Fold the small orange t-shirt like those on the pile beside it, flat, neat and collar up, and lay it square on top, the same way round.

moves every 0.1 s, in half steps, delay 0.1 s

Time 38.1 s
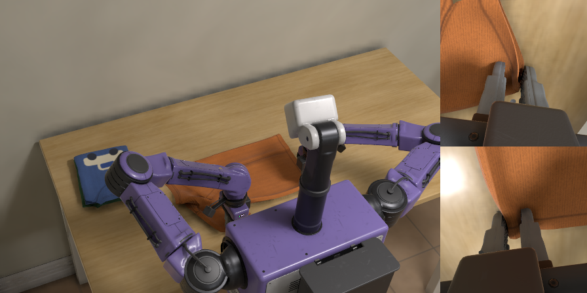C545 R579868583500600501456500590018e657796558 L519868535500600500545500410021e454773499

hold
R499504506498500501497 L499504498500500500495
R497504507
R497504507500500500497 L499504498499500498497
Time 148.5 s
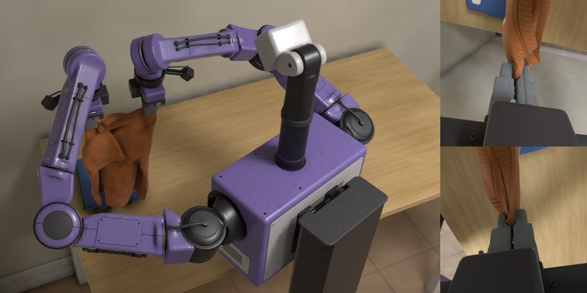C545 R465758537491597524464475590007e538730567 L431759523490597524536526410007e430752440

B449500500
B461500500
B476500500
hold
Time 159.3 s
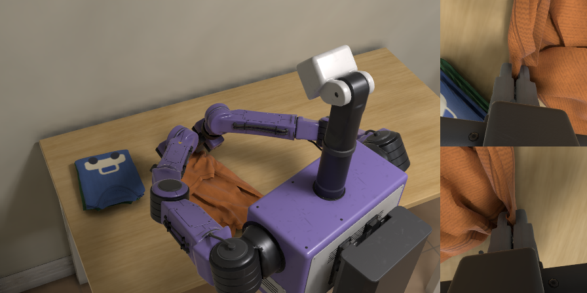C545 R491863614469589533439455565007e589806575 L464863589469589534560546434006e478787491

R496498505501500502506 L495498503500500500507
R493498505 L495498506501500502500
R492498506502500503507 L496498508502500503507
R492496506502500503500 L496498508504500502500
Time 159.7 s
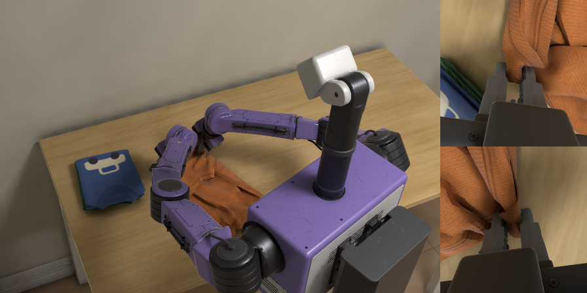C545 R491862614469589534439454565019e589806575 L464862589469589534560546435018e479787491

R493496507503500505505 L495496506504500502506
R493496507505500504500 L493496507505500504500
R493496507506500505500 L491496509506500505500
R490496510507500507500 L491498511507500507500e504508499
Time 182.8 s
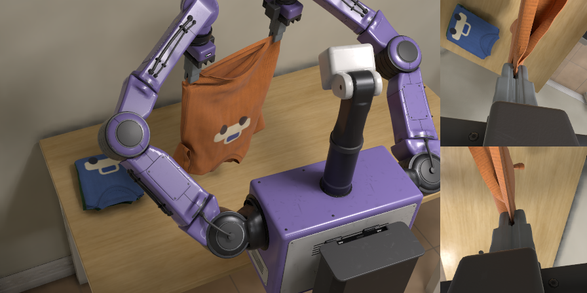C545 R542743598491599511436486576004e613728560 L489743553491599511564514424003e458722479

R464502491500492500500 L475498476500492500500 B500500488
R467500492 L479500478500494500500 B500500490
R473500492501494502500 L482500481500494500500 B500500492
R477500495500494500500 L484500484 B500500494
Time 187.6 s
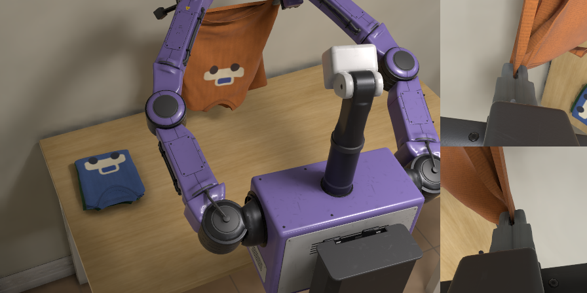C545 R546747654476571566476430567004e616740564 L478747630477571566523570433003e476741517

R493506535512502504500 L487504536513500505500
R495504531512502504500 L488504531511500505500
R498502521 L491502521
R500502510 L494500509504500502500
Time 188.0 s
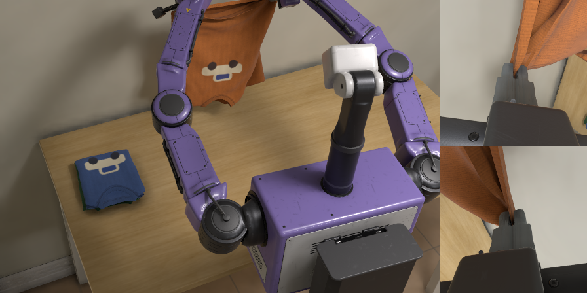C545 R545748660476566571479425562004e613742564 L476748636476566571521575438003e479742519

hold
hold
hold
R503514498 L498512497e488512501
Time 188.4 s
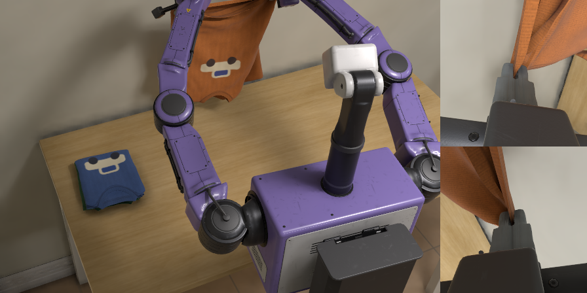C545 R545748661475564573479423561004e613742564 L476748638476565572520576439003e480742520

R504526495497500500500 L498524494
R506538491 L500534490497500500500
R508540487496500498500 L501538484
R509542481 L505540479496500498500
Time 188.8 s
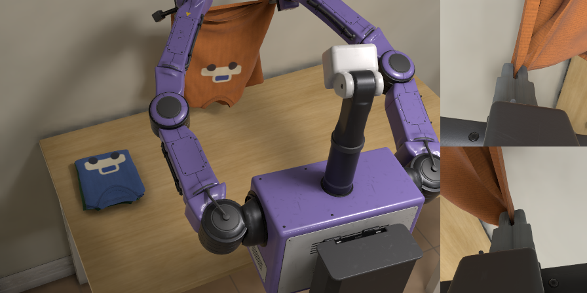C545 R545751660475565572479424562004e615743565 L476751637476565572521576439003e477745519

R513542476496502498500 L506542474
R514544471e544520510 L507542468494498499500
R515544465494500499500e546520509 L509542464
R516544457493500497500 L511542457493500500500
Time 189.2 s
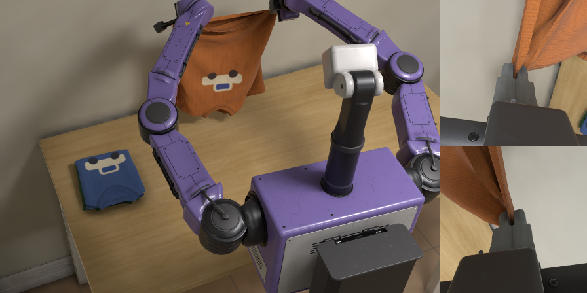C545 R546758656476566571479425563004e622745566 L477758633477566571521575437003e471747516

R520544449493500497500 L515544448494500499500e455518471
R523544439493500497500 L518544438493500497500e453514465
R525544435493500497500 L519542433493500497500e455514464
R526544433490500497500 L520542432490500497500e460510465
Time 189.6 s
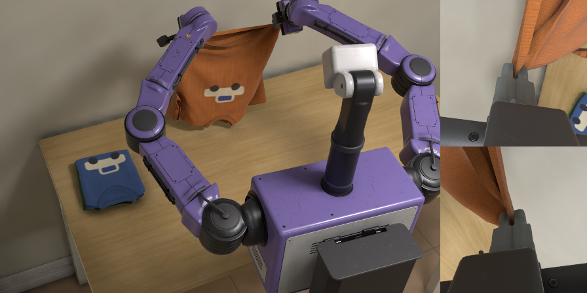C545 R549766648477569569478427565004e631748567 L480766625477569569522573435003e463749511

R526548433490500497500 L520546432489500498500e464510467
R526548433490502497500 L522548431489498498500e467510467
R526550430489502495500 L521550429489498498500
R527552427489500495500 L521552426489498498500
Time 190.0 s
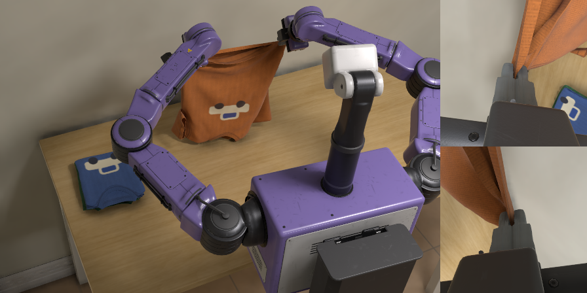C545 R553773637477572566477431568004e640749566 L484773613478572566523569431003e456751505

R527556424489500495500 L522556423488500496500
R528564421488500496500 L525564421488500496500e471516466
R529572420487500495500e540518491 L524572419487500495500
R530582418487500495500e540524491 L525580418487500495500
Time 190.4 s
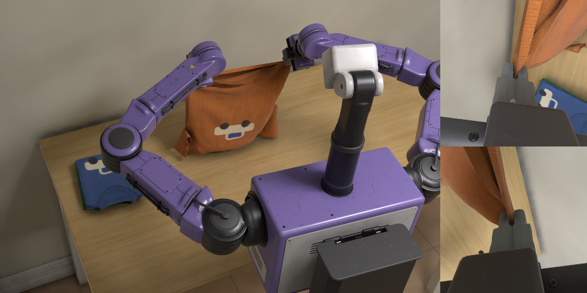C545 R557782624479576561476435572004e648750564 L488782600480576561524564427003e451752499

R530588418485500493500e536524492 L525586418485498496500
R530592415485502493500e531524492 L526592415485498496500
R530596415484502494500 L527594414485500496500
R530596415485500496500 L526594415485500496500
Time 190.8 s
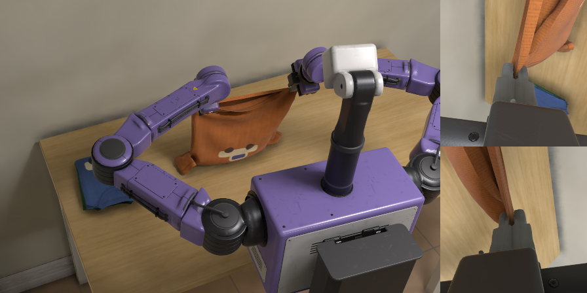C545 R562797610481581555474442577004e654754563 L493797586482581555526558423003e447756494

R530594418487500495500 L526594415485500496500
R530594418487500495500 L527592417486500498500
R530592418487500495500e520530493 L525592418488500496500e490532483
R528592419487500495500e518536494 L526592420488500496500e491536487
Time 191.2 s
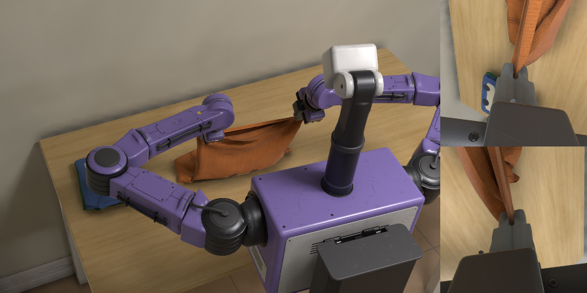C545 R567812596483586549473448581004e659757561 L497813572484586549527552419003e444760489

R528590421488500496500 L525590421488500496500e494538487
R527588424488500496500 L523586425488500496500
R527586427488500496500 L522584428488500496500
R525578431488500494500 L520578432488498496500
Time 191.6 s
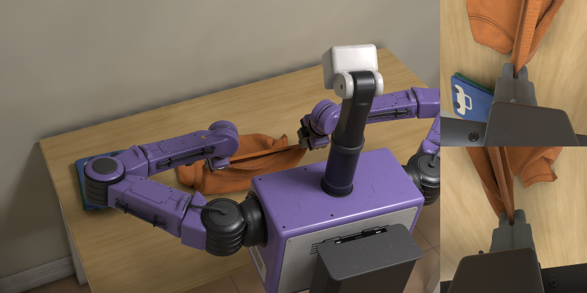C545 R571828582485589543472455585004e662763560 L502828559486589543528545415003e443766487

R522574435488500494500 L521572436488498496500
R520570439487500495500 L519568440487500495500
R520566442488500496500e502530499 L518566443487500495500e502532496
R518560446488500496500e499532498 L516562447488500496500
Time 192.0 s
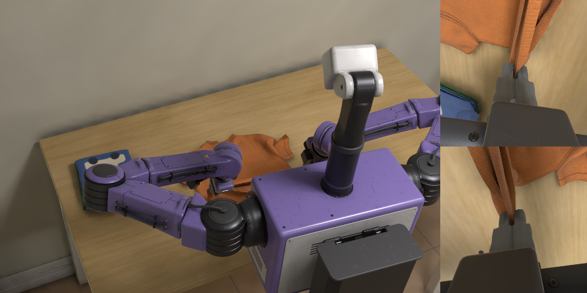C545 R575841571488592537470461587004e662768560 L506841548488592537529539413003e442770486

R519556447488500496500 L516558450488500496500
R517552451488500496500 L515552452488500496500
R516548454489500495500 L514548454488500496500
R516544457489500495500 L513544456489500498500
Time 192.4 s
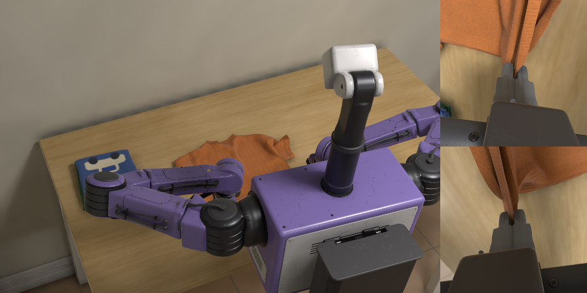C545 R578851563490595530470468590004e662772560 L508851539490595530530532410003e442775485

R514540458489500495500 L513540459489500498500
R515536460488500496500 L512536462488500496500
R512532462488500496500 L511532463489500495500
R512528465490500497500 L510528466490500497500
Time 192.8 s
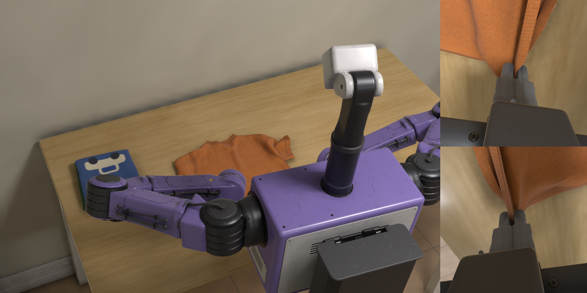C545 R580858556492597524469474592004e661775560 L511858532492597524531526408003e443778486

R511526467490500497500e500516497 L510526469490500497500
R511522470490500497500e502516496 L509522471490500497500
R510520473e502516496 L508520473492500499500
R508512480 L506514481494500499500
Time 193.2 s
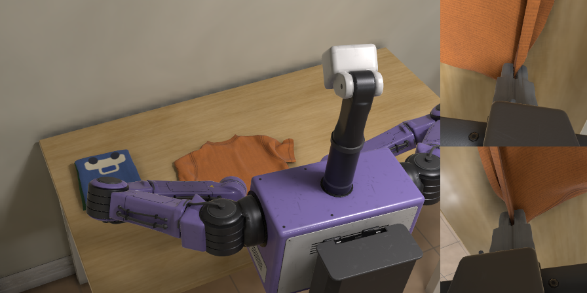C545 R582863551494598519469480593004e661778560 L513862527494598519531520407003e443780486

R504506488497500500500 L502508489
L499502496
hold
R500500497499500498500
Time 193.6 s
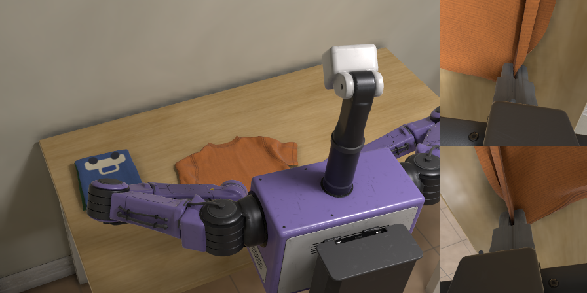C545 R583864548494598517469482593004e661779560 L513864525495598517531518407003e443781486

hold
hold
R502500499
L499500498497500500500
R503506493490500497500 L501506494490500497500
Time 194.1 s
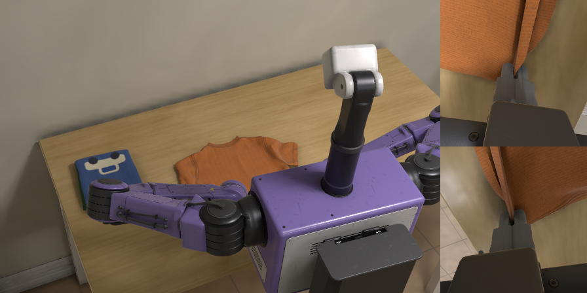C545 R583864548494598517468483593004e661779560 L513864525495598517531518407003e443781486

R505512487482500496500 L503512490482500496500e501502504
R506514484475500493500 L504514488475500493500e505506507
R506514484474500491508 L504514485473500492514
R505510487480500492500 L504510485480500492509
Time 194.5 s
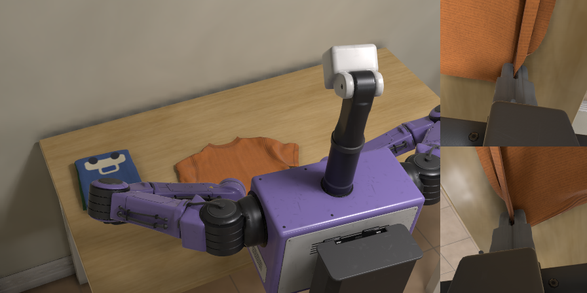C545 R583866547497600509468491594004e660778560 L514866523497600509531509406003e444781486

R505506487489500495514 L505506487489500495508
R504502485 L505502487
R506500481500500500514 L506500484498500501516
R505500479 L506500481
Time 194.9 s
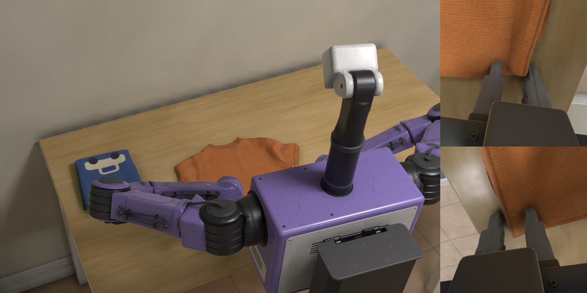C545 R584867545500600500468500595026e659778561 L514867521500600500532500405026e444781487

R506500481500500500512 L506500481500500500512
R506500481 L506500481
R506498481 L507498483
R504482488e509498496 L505482489
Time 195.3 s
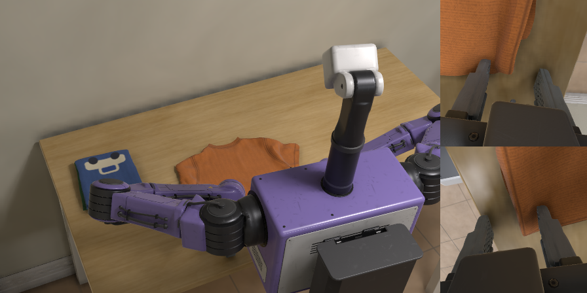C545 R585867541500600500468500595052e660779561 L515867518500600500532500405052e444781486

R502462496 L502462496
R499436506 L499434506
R498420511 L497420510e489460491
R503426525500494500500 L502428513500492500500e494466499
